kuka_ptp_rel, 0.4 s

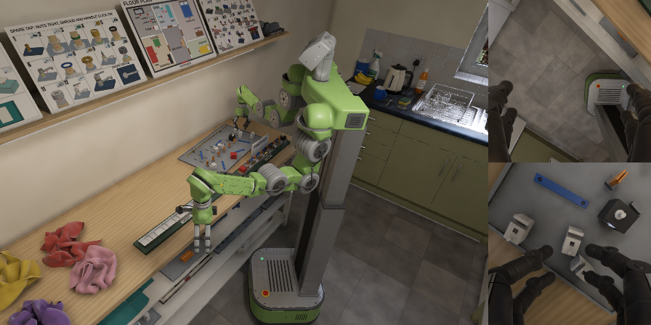R joints 67 27 41 23 144 112 67, 297 -699 936, 0 2 -100, 99 16 1, 36, tips 18 -26 147, 18 26 147, -18 26 147, -18 -26 147. L joints 29 2 95 21 72 -161 133, 480 420 1147, 0 0 -100, 0 -100 0, 126, tips 18 74 147, 18 -74 147, -18 -74 147, -18 74 147. Torso joints 816. Base. Camera 411 1206 2068, -6 -80 -60, -100 4 5

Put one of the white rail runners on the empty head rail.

R: PTP_REL {A1 0.28, A2 1.10, A3 1.51, A4 -3.91, A5 1.03, A6 0.46, A7 -31.22}
R: GRIP(36.1)
L: PTP_REL {A1 -0.01, A2 0.21, A3 0.39, A4 -0.54, A5 0.18, A6 -0.20, A7 0.19}
SET_torso({t1 -2.0})
